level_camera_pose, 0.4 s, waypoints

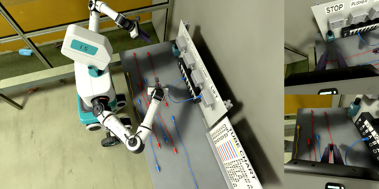R 72 1161 639, 5 74 67, 100 0 -7, 13. L 13 1008 937, 66 74 8, 13 0 -99, 34. Base. Camera 2109, -3 90 44, 100 3 0
R518790410505574567600500493013 L503752484566574508513500401034 B500500500

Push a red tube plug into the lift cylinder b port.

R532760391534574558586500449000
